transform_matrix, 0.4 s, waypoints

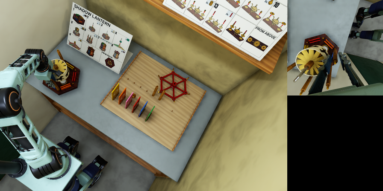R 362 303 160, -1 0 -100, -87 -49 1, 31. Base. Camera 156 -275 1321, 34 9 -93, 53 -84 12
matrix: 0.494 -0.869 -0.006 0.362 -0.869 -0.494 -0.002 0.303 -0.001 0.007 -1.000 0.160; gripper: 0.031
base: 0.000 0.000 0.000

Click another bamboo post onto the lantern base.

matrix: 0.494 -0.869 -0.006 0.367 -0.869 -0.494 -0.002 0.295 -0.001 0.006 -1.000 0.201
